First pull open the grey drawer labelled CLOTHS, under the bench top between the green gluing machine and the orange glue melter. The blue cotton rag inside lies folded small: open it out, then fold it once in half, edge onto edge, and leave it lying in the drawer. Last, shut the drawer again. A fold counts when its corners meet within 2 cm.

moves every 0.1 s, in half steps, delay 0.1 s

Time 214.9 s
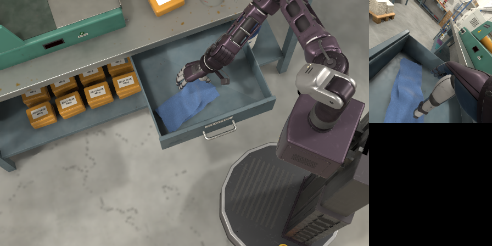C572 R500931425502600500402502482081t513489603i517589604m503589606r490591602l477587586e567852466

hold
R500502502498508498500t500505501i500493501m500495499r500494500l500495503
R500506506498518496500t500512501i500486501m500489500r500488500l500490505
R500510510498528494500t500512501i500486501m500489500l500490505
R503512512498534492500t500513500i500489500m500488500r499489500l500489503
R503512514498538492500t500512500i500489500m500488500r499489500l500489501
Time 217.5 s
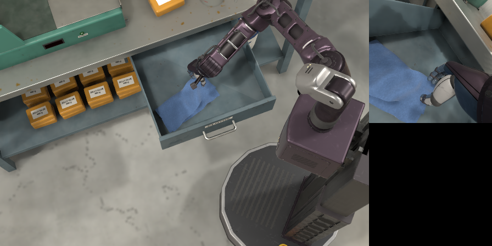C572 R504949436516597479440526576035t512515604i517563606m503564605r489564602l477566592e561866459

R511510483
R509510484
R509512484
R509514486
R509516488
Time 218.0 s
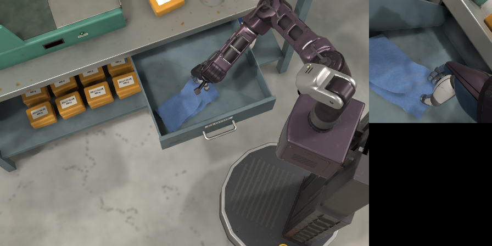C572 R507952432516597479440526576035t512515604i517563606m503564605r489564602l477566592e562869458

R507516490
R505514490
R504512494
R504508496
hold
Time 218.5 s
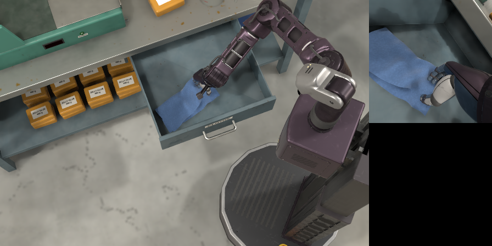C572 R509956430516597479440526576035t512515604i517563606m503564605r489564602l477566592e562871457

hold
hold
R500500498
R502502498
R502504496
hold
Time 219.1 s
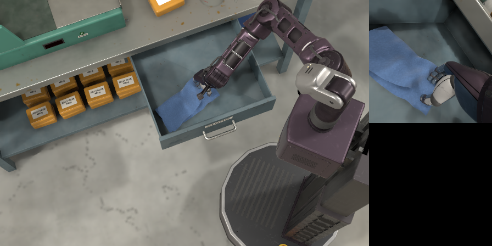C572 R509957430516597479440526576035t512515604i517563606m503564605r489564602l477566592e562872456

R500502496
R500504498
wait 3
R502488496
R502470496
R500448496500498500500
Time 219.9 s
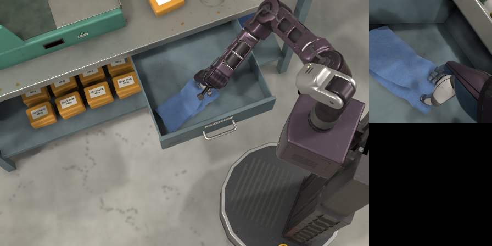C572 R509956429516597479440526576035t512515604i517563606m503563605r489564602l477566592e562872456

R500440494502494500500
R496448490504482504500
R492460490504470508500
R491472488504462510500e507476514
R489474489504460510500
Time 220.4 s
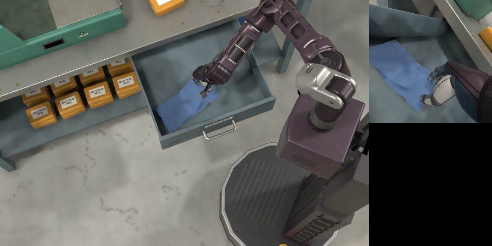C572 R508945428515597483431523569035t513515604i517563606m503563605r489564602l477566592e564866460

R489476489504460510500
R490478491504462510500
R492478490506462510500
R492478490506462510500
R489478489504460510500
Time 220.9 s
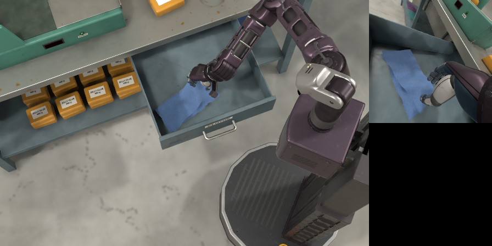C572 R505938426510599493409512539035t513515604i517563606m503563605r489564602l477566592e565862463

R489478489504460510500
R489476489504460510500e506476510
R491478488504462510500e504476508
R494482490504470508500e502480506
R496486494504478506500
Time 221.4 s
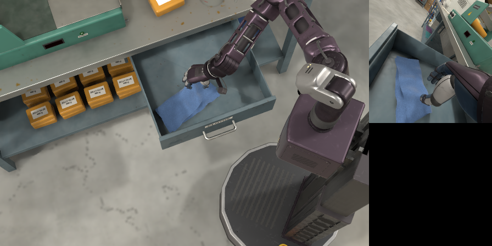C572 R502933424503600499400503507035t513515604i517563606m503563605r489564602l477566592e567857465

R498492496
R498496498500496502500
hold
hold
hold
R500502504500510498500
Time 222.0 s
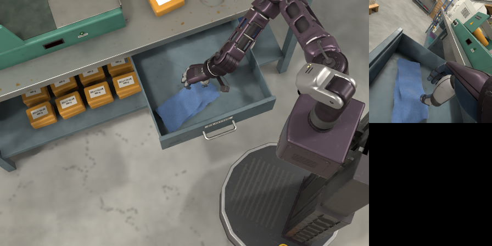C572 R502931423501600501400501499035t513515604i517563606m503563605r489564602l477566592e567855465

R499508512498518494500
R497512520496528492500
R495514526496536490500
R495516528496540490500
R495516528496540490500
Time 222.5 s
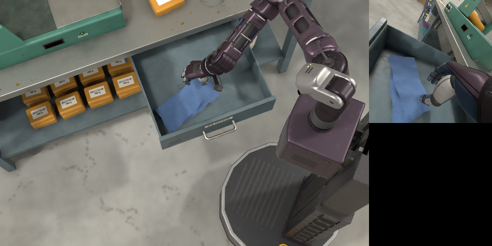C572 R501934428507600497402507521035t513515604i517563606m503563605r489564602l477566592e567857465

R495516530496540490500
R496516532496540490500e486502495
R495516530498540490500
R494514530498540490500
R493514528496540490500
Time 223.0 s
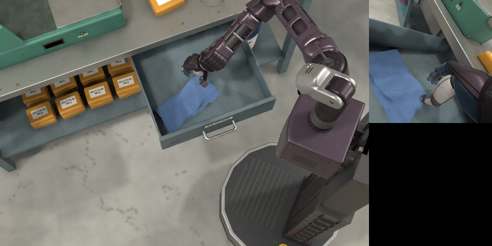C572 R500938436513599490416516552035t513515604i517563606m503563605r489564602l477566592e564858463

R495516528496540490500
R495518526496538490500
R495524522498534490500
R499532516498522494500
R500538508
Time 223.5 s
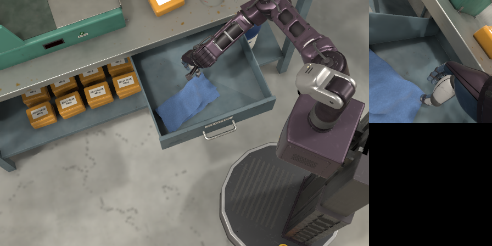C572 R499944442517597481439525575035t513515604i517563606m503563605r489564602l477566592e560861461

R502540504
R502540498
R504530492
R507516486e494506494
R511506483
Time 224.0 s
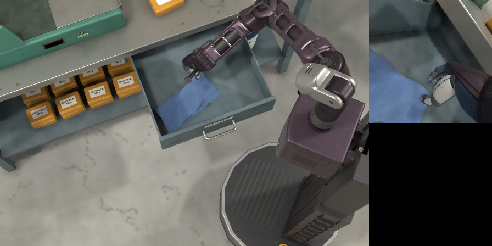C572 R499953443517597480440526576035t513515604i517563606m503563605r489564602l477566592e559867458

R513500483
R513500483
R513500483
R511502483
R511502483
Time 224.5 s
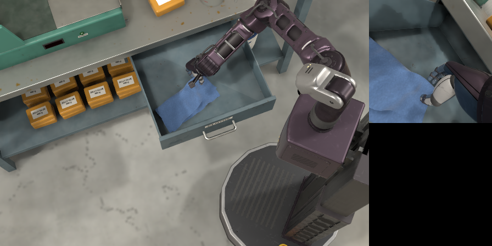C572 R502953439516597480440526576035t513515604i517563606m503563605r489564602l477566592e559867458

R509502484
R511502483
R509502486
R509502486
R509504486
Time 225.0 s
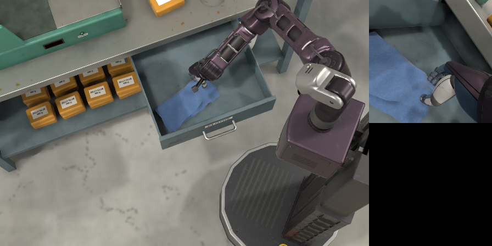C572 R505954436516597480440525576035t513515604i517563606m503563605r489564602l477566592e560868458

R511504485
R511506485
R509506488
R507506490
R506504492
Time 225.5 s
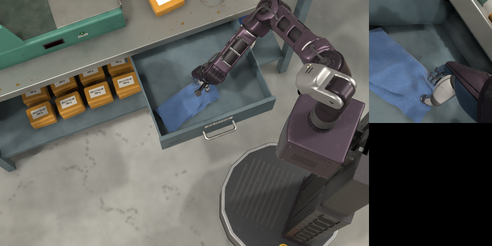C572 R507955433516597480440526576035t513515604i517563606m503563605r489564602l477566592e561870457

hold
hold
hold
R500484498
R500466498
R500446496e503470516
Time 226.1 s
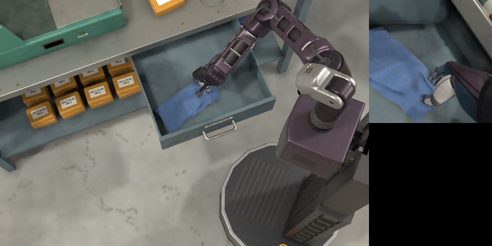C572 R508955432516597480440526576035t513515604i517563606m503563605r489564602l477566592e561870457

R500438494502494502500e503464518
R498446490504482504500
R495464488504470508500
R491474484504462510500
R491478484504460510500
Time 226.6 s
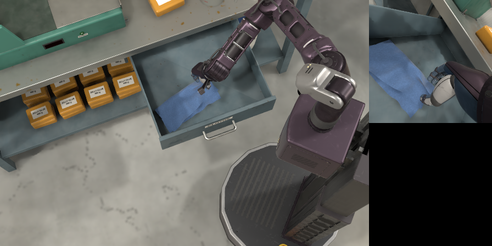C572 R507943431515598484431522569035t513515604i517563606m503563605r489564602l477566592e563863461

R491480484504460510500
R493482486504460510500
R491480486504460510500
R491478486504462510500e504480508
R491478486504462510500
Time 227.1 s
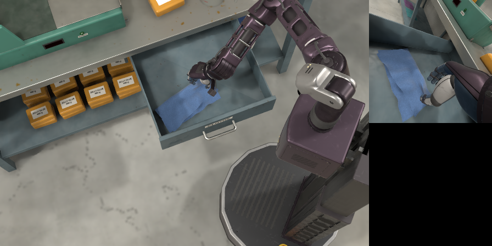C572 R505939428511599492412514545035t513515604i517563606m503563605r489564602l477566592e565860463

R491480486504460510500
R493482484504460510500
R493480486504462510500
R495484488504470508500
R498488492502480506500
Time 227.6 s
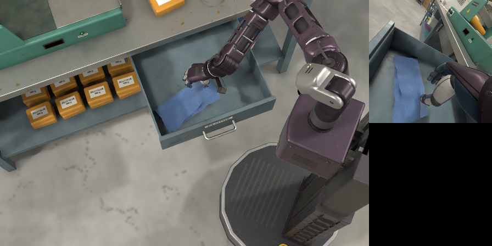C572 R503933425504600499401504509035t513515604i517563606m503563605r489564602l477566592e567856465

R498494494500488502500
hold
R500500498500500500500
hold
hold
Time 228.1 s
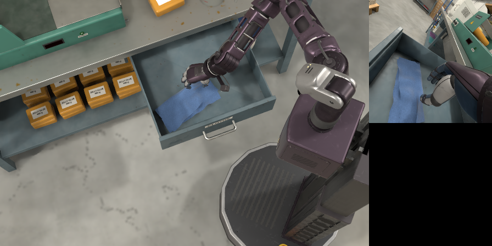C572 R502932424501600500400501500035t513515604i517563606m503563605r489564602l477566592e567855466

R504504500500508500500t500501500i500499500m500499500r500499500l500499500
R506510506500518500500
R511518511500528500500
R513522515500534500500e506520496
R513524517500538500500
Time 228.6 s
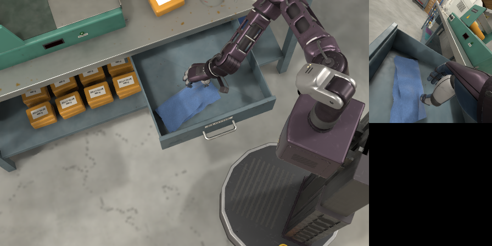C572 R503934425501600500401501510034t513516604i517562606m503563605r489563602l477565592e569857465

R513524517502538500500
R515524517502538500500
R515522519502538502500
R513524519500538500500
R511524519500538500500
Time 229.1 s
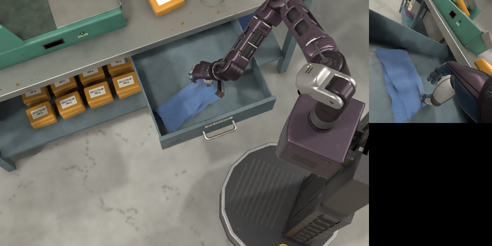C572 R507940430501600500409501542034t513516604i517562606m503562605r489563602l477565592e570864464

R511526517500538500500e494520490
R513526515502538500500
R513528511502532500500
R510528509502524500500
R506528504500512500500
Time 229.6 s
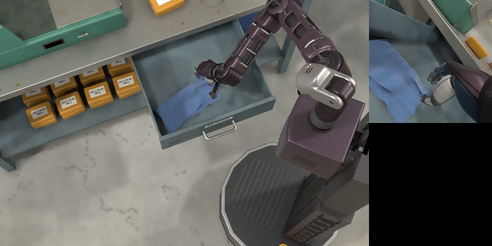C572 R510946435501600500427501569034t513516604i517562606m503562605r489563602l477565592e569869461

R502528502
R500528500
R500526498
R500524498
R500524498
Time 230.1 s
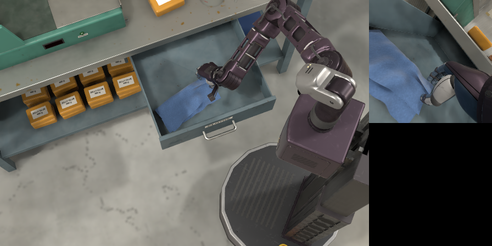C572 R510954436501600500431501572034t513516604i517562606m503562605r489563602l477565592e569874458

R500520498
R500516498
hold
hold
hold
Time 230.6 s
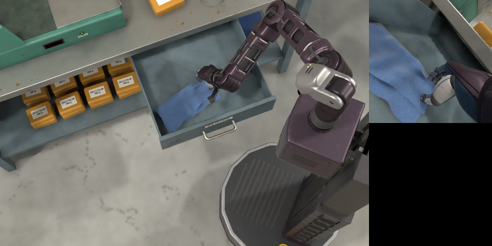C572 R510958436501600500431501572034t513516604i517562606m503562605r489563602l477565592e568876457

R500500498
hold
R500502498
R500504498
hold
R500504498
Rt500499501
Ri501501500m500501501
hold
Rt501499500
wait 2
R502504494500506500500t501487500i500512500m500513500r500511500l500510500
R503504488502518502500t502473498i500527498m500528499r500518501l500520496
R505506482502524502500t502465495i499531496m501533498r500525500l500520494
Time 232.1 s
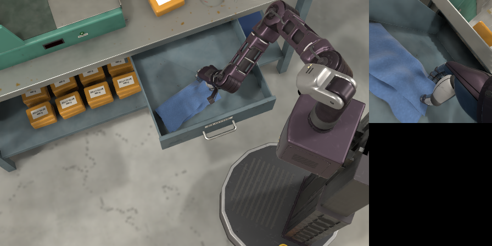C572 R510958435501600500433501574042t512512605i518568606m503567605r489568603l477571592e568877456

R507504478502524502500t502468492m501532495r500518499l500512495
R505504480502520502500t502480492i500505499m500508499l500506497
R503502484502516502500t501492495i500497501m499496501
R503502488500512500500t499507503i500495502m499491503
R502502494t499512506m500494501
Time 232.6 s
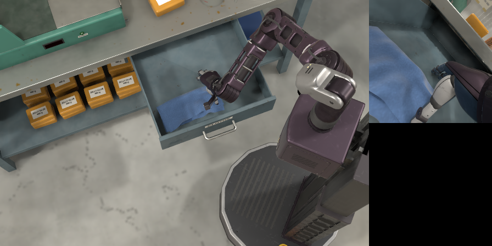C572 R511959432499600501446499584081t515476597i518592603m504596604r489590602l477587586e566881452

R500504498t498512506
R500506498
Rt499507503m500497501
R502506498t499508503
Rt499509503
Rt499509503
Rt500509503m501496501
Rt500509503m501495501
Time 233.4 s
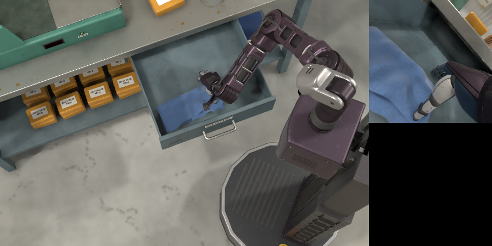C572 R512959431500600500448499586081t512487602i517589604m503592605r489590602l477588586e566882452

R502504500t500509503
R500492500t500509503e492488506
R500476498e465456516
R498454496502498502500m499500500e433418521
R498440494502494500500t500498499m499502499e427402518
R496444492502482498500t500495498e453418516
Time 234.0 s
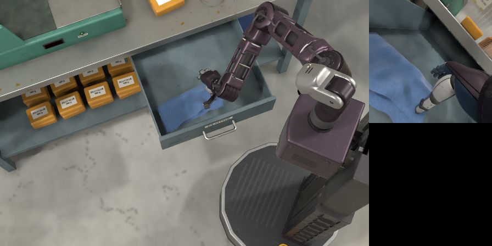C572 R511953431499600501447499585080t512496605i517589604m504587606r489590602l477588586e560874454

R493458488500470498500t500494498m500502500e485446515
R491470486500464498500e499464514
R489476487500460500500e503468514
R489478485500460500500e507474514
R487478485500460498500e515480515
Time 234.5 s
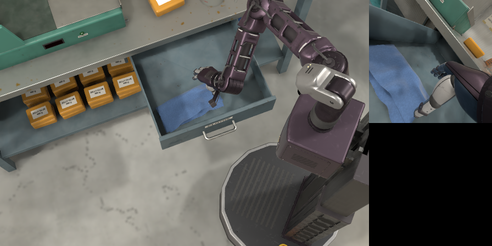C572 R509944428499600501426499568081t512490603i517589604m503590605r489590602l477588586e554860458

R489476485500460498500e523486517
R489476487500462500500e529490519
R489476485498460500500e531492516
R489478485498462500500e529492515
R489478485500462500500e525492513
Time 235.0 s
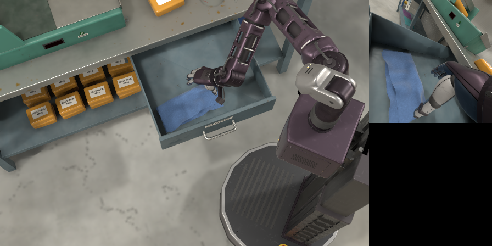C572 R506939425500600500408500539081t512490603i517589604m503590605r489590602l477588586e559857462

R489478485500460500500e515482511
R489474485500460500500
R489476485498462500500
R491480488498470500500
R494486492500478500500
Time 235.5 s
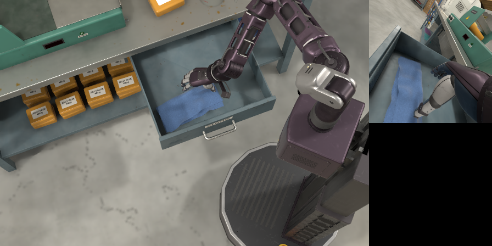C572 R504933421500600500400500506081t512490603i517589604m503590605r489590602l477588586e562852464

R496492494
R498496496500496500500
hold
hold
hold
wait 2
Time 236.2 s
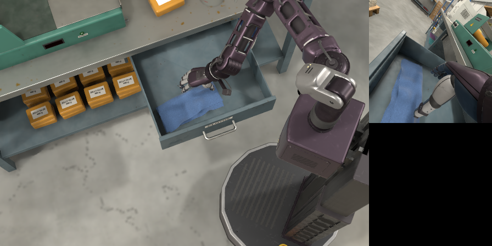C572 R503932420500600500400500499081t512490603i517589604m503590605r489590602l477588586e561849464

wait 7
R504504500500508500500t500517502i500484502m500488500r500488500l500491505
R506510502500518500500
R510516505500530500500t500515501i500486501m500489500r500489500l500491504
R512518507500538500500t500510500i500491500m500488500r500489500l500490503
R516520507500542500500t500503500i500492500m500488500r500488500l500491502
R516520507502542500500t500505500i500498500m500493500r500494500l500492501
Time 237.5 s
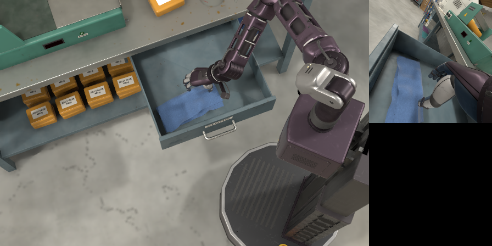C572 R505934422500600500402500518054t512507605i517572606m503576606r489576602l477577591e563854464

R514520507502542500500i500498500m500495500r500495500
R514520507500542500500t501504499i500499499m500500499
R514520507500540500500t501515498i500492499m500496499l500499500
R514518507500540500500t500503499i500498499m500498499e491522488
R512518509502540500500t500498500m500499500
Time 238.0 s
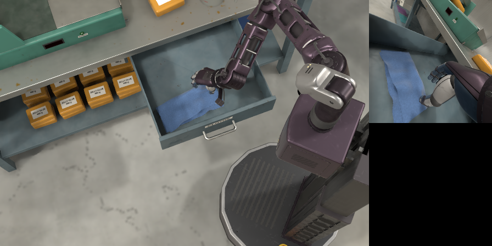C572 R508939424500600499413500548042t513513605i517567606m503567605r489567602l477569592e563862461

R512520507502542500500
R514522505500542500500e459496482
R516522505500540500500e425462476
R512522509502538500500e416454470
R510526509502536498500e434476467
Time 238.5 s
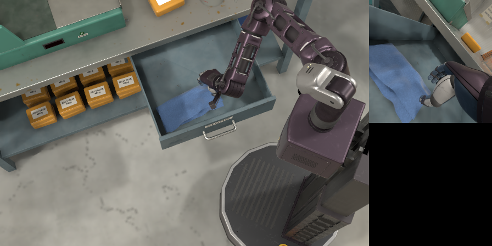C572 R512945426500600499437500578040t513513604i517566605m503566605r489567602l477568592e555863457

R508526506502524498500e465496478
R504526502e487510487
R502528500500502500500e498518490
R502528500e500518492
R502528498e500518492
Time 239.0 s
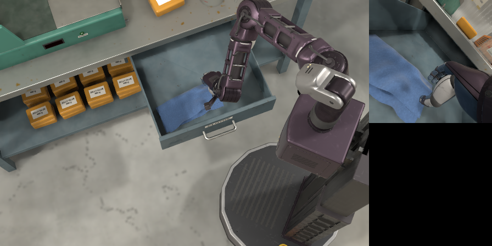C572 R514952428500600500452500588040t513513604i517566605m503566605r489567602l477568592e546862451

R502528498
R500522498
R500516498e508516498
Re508510502
hold
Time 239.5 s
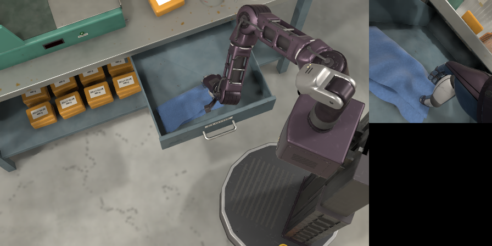C572 R514958428500600500452500588040t513513604i517566605m503566605r489567602l477568592e546867450

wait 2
R500500498
R500502498
R500504498
R500506498
hold
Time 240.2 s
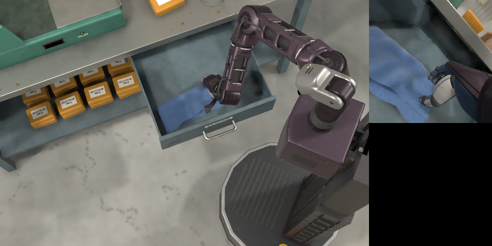C572 R514958428500600500452500588040t513513604i517566605m503566605r489567602l477568592e547867450

Rm500501501
hold
R502504500
Rt500499501
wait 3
R502504494t500486500i500512501m500515501r500512500l500511498
R501504486502506500500t500472496i500521500m500528499r500520500l500519494
R503504482502508500500t500468494m500533497
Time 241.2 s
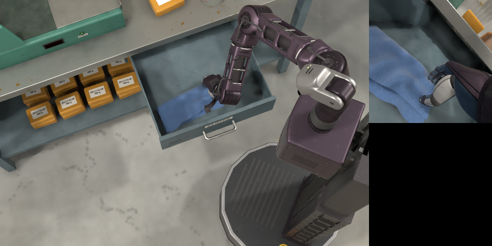C572 R514958428500600500452500588043t513512605i517568605m503567605r489568603l476570592e547867450

R503504484502508500500t501473492m501530496
R502504490500504500500t501491497i500505499m501518495r500506499l500504498
Rt500504502m500502499l500501500
R502502498t500509504i500502499m500490502l500501500
Rm499487504
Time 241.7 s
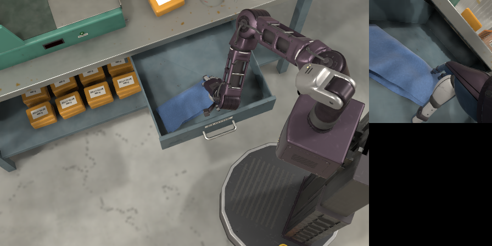C572 R514959425500600500456500590081t513481600i517589604m504604601r489589602l476588586e546870448

R500502498t500504502m500490503
R500504498m500492502
Ri501503499
Ri501504499m500493502
Rm500493502
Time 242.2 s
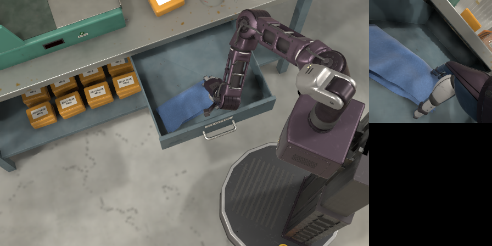C572 R514959426500600501456499590081t513489603i517587605m503593604r489589602l477587586e546870448

Ri500503499m500493502
Ri500501500m500492502
Ri500499500
R502502496m500492502
R502492496
R500476498e486470505
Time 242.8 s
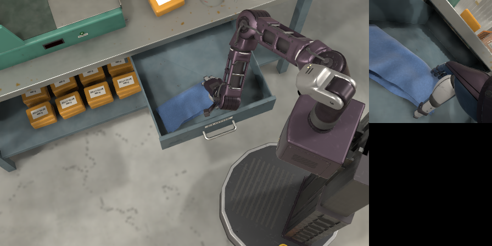C572 R514959425500600502456498590081t513489603i518589604m503590605r489589602l477587586e546870448

R498454498e470444503
R496440496500498500500m500503499e464430502
R494446496500486498500m500505498e478440507
R492462494500472498500m500505499e501462516
R490472493500464498500e517478523
